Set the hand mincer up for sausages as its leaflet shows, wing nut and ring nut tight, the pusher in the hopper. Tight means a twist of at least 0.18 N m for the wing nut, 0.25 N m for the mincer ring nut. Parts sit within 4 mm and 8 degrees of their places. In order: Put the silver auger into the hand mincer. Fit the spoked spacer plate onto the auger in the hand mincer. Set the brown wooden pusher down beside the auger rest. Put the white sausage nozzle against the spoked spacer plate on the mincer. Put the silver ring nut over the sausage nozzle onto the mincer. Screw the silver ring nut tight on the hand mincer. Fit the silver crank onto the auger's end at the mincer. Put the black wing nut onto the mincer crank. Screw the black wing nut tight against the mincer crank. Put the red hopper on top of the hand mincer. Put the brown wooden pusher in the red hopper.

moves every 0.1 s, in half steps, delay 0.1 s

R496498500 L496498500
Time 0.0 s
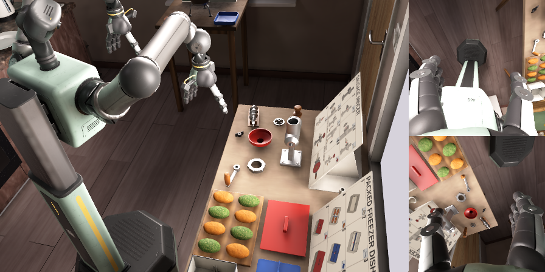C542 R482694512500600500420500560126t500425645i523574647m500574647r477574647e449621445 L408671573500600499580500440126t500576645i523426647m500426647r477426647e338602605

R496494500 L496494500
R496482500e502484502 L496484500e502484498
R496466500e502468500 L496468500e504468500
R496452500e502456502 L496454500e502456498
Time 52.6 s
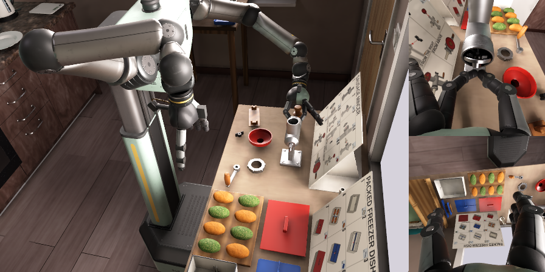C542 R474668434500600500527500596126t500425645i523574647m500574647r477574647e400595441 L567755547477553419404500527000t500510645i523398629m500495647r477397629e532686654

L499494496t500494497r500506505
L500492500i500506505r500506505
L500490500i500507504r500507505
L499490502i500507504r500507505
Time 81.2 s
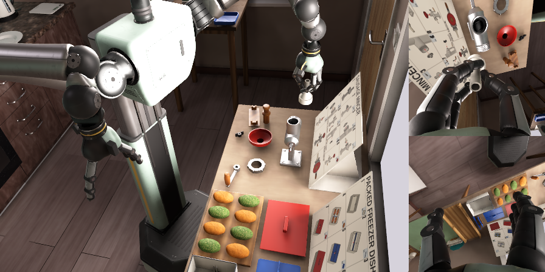C542 R430668412500600501556500583126t500425645i523574647m500574647r477574647e362595442 L573705541497600505417495555013t500514646i523503643m500483648r477504644e554613606

B488512571
B489511565
B490510557
B492509547
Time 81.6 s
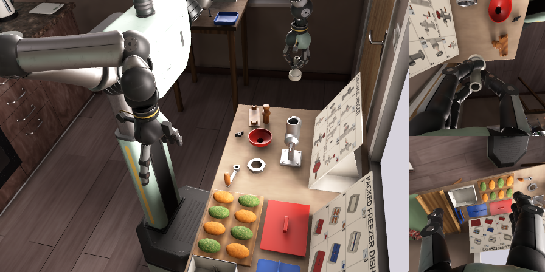C542 R460667425499600500534500594126t500425645i523574647m500574647r477574647e389595437 L569705584496600504406495534013t500514646i523503643m500483648r477504644e533613645

B494507536
B496504524
B498502512
hold
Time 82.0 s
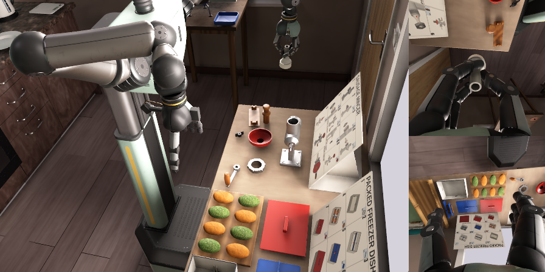C542 R471667432499600500525500597126t500425645i523574647m500574647r477574647e397594437 L564705601496600503403495525013t500514646i523503643m500483648r477504644e525613654

hold
hold
hold
hold
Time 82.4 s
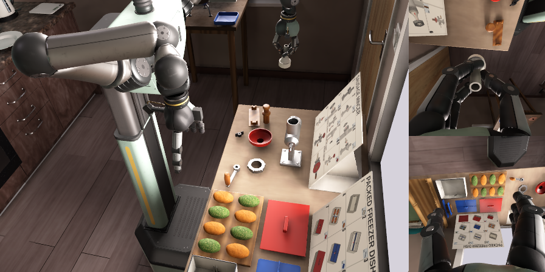C542 R472668432499600500525500597126t500425645i523574647m500574647r477574647e397595437 L564705601496600503403495524013t500514646i523503643m500483648r477504644e524613655

hold
hold
hold
L499502498494506502500
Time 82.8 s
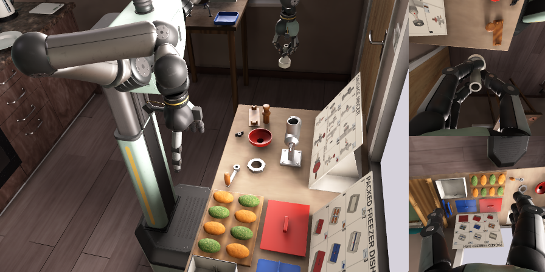C542 R472668432500600500525500597126t500425645i523574647m500574647r477574647e397595437 L564705601496600503403495524013t500514646i523503643m500483648r477504644e524613655

L500506494488512501500
L501514489480518503500
L502526485472526503500
L506540478458540505500
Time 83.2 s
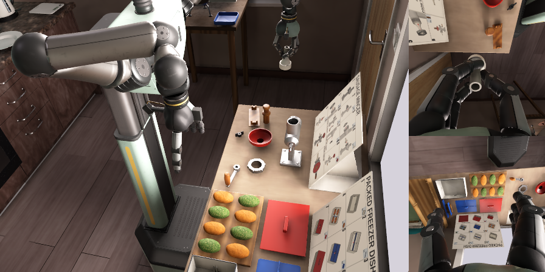C542 R472668432500600500525500597126t500425645i523574647m500574647r477574647e397595437 L564706599494600495406496533013t500514646i523503643m500483648r477504644e524616658

L510550468445552504500t500487495i500501500e495572545
L512556466438554500500t500485493i500502499m500521491r500502499
L511558464435552497500t500482491i500503498m500522490r500503498
L509558463433550489500t500480490i500504498m500524489r500505497
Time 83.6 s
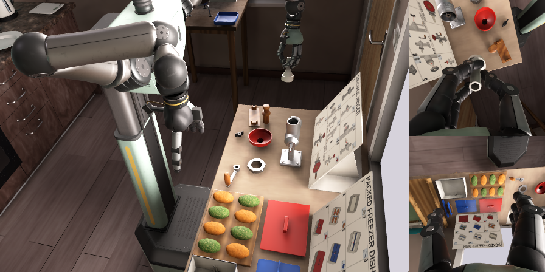C542 R472668432500600500525500597126t500425645i523574647m500574647r477574647e397595437 L567717592485591462423513562013t500514646i523504643m500483648r477504644e523629667

L509558463431546483500t500478489i500505498m500526488r500505497
L511558462430540479500t500477488i500505498m500528487r500505498
L510560460429536475500
L510560458426530470500m500530486
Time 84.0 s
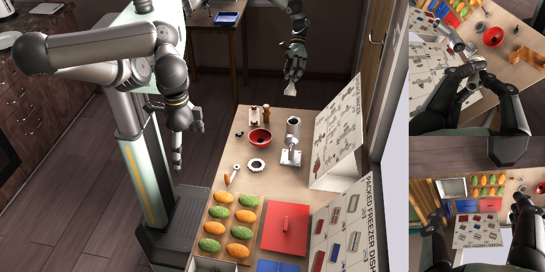C542 R472668432500600500525500597126t500425645i523574647m500574647r477574647e397595437 L569729583474566429450554568012t500511644i523509641m500481648r477510640e524645668

L509560456425524466500t500479489m500531485
L508558461429518465500
L506554461431512465500
L502548462438508469500t500480490m500532485
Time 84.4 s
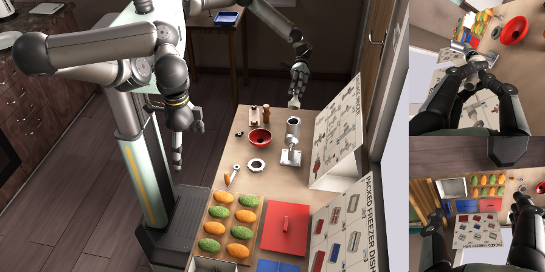C542 R472668432500600500525500597126t500425645i523574647m500574647r477574647e397595437 L572741573469529409480591536012t500510644i523511640m500480648r477512640e527669660

L500540467450506476500
L493526467469502485500t500483492i500499500r500499500
L488512464486500493500t500481491i500501500r500500499
L490500470t500484493i500498501m500530486r500498501
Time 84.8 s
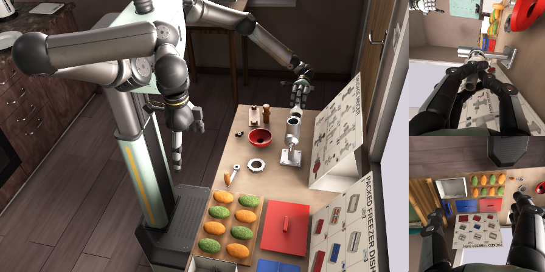C542 R472668432499600500525500597126t500425645i523574647m500574647r477574647e397595437 L573749566467501406499600502012t500510644i523511640m500480648r477512640e525693645

L490498478t500490496i500496503m500527488r500495503
L493498489500498500500t500494498i500493504m500523491r500493504
hold
Lt500492497i500497501m500522492
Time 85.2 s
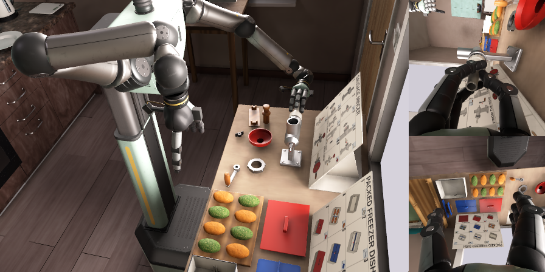C542 R471668432500600500525500597126t500425645i523574647m500574647r477574647e397595437 L571749561468500405500600499013t500512645i523507642m500481648r477507642e525694644

hold
Lt500489495m500520492
hold
hold
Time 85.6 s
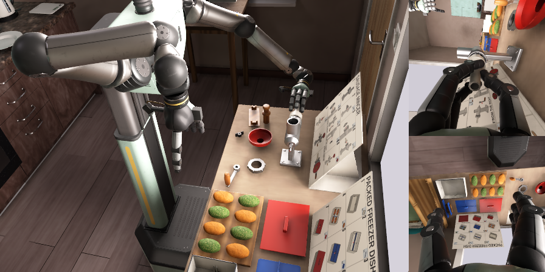C542 R472668432499600500525500597126t500425645i523574647m500574647r477574647e397595437 L571749561468500405500600500013t500513646i523504643m500483648r477505643e525694644

L498502499498502501500
L495504495496502501500
L492506492496502501500
L494502491
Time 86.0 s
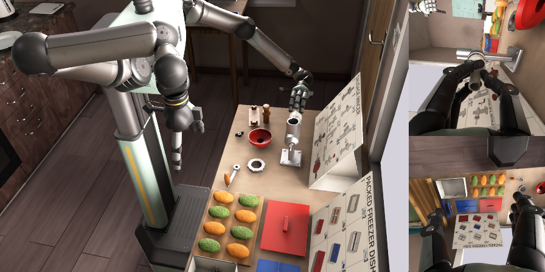C542 R472668432500600500525500597126t500425645i523574647m500574647r477574647e397595437 L571750560467498406499600498013t500513646i523504643m500483648r477505643e525695642

L496498491
L496498493
L494498493
L494498491
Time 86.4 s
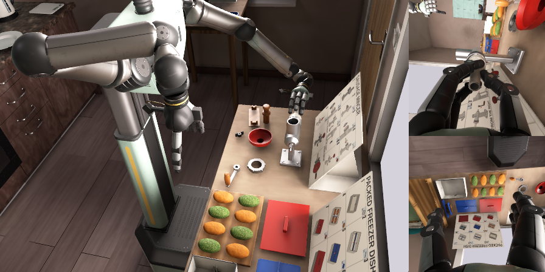C542 R472668432500600500525500597126t500425645i523574647m500574647r477574647e397595437 L570751558467497406499600497013t500513646i523504643m500483648r477505643e525696641

L495498489t500488496m500521492r500501500
L495498489t500489496m500520492r500500501
L496498491
L496498493
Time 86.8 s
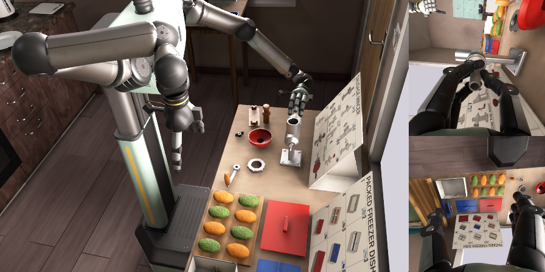C542 R472668432500600500525500597126t500425645i523574647m500574647r477574647e397595437 L570751556467497406499600497013t500514646i523504643m500483648r477505644e525696640

L496498491r500500499
L494498491
L494498493
L497498497
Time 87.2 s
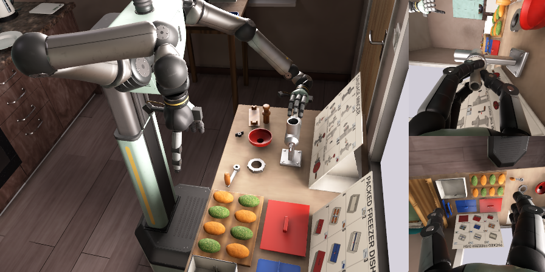C542 R472668432500600500525500597126t500425645i523574647m500574647r477574647e397595437 L569751554467497406499600497013t500513646i523504643m500483648r477505643e525696640

Lt500488495
Lt500485493i500502499m500522491r500502499
Lt500482492i500503499m500524490r500503499
Lt500486494m500518493
Lt500496499i500499500m500505498r500499500
Lt500501500i500497501m500501500r500497501
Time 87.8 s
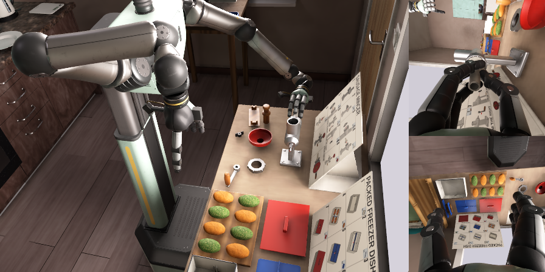C542 R472668432499600500525500597126t500425645i523574647m500574647r477574647e397595437 L569751554467497406499600497013t500513645i523507643m500482648r477507642e525696640

Lt500502500m500500499
Li500497501m500500499r500497501
Lt500502500m500499500
Lt500504500i500496500m500497500r500496500
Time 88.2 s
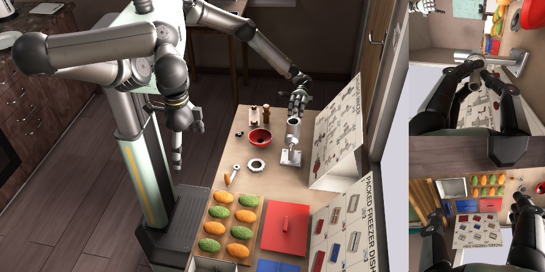C542 R472668432499600500525500597126t500425645i523574647m500574647r477574647e397595437 L569751554467497406499600497017t500515646i523503644m500480647r477504643e525696640

Lt500507500i500488502m500494500r500488502
Lt500508499i500482502m500493499r500482502
Lt500509499i500481502m500492499r500480502
Lt500510500i500481502m500491500r500480502
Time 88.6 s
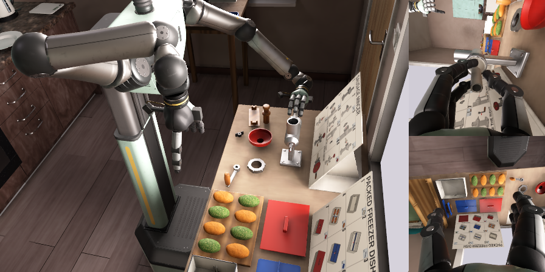C542 R472668432500600500525500597126t500425645i523574647m500574647r477574647e397595437 L569751553467497406499600497029t500522645i523490645m500474647r477491645e525696640

Lt500508500i500485501m500493500r500485501
Lt500505500m500497500
Lt500502500
Lm500502500
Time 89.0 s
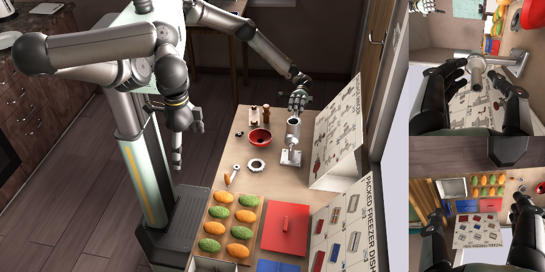C542 R472668432500600500525500597126t500425645i523574647m500574647r477574647e397595437 L569751553467497406499600497045t500530645i523473647m500467647r477474646e525696640

hold
Li500499500m500502500r500499501
Lt500506502i500490502m500495501r500488503
Lt500521504i500469503m500481503r500465502
Lt500536502i500440491m500466502r500447495
Lt500536499i500445486m500464498r500446485
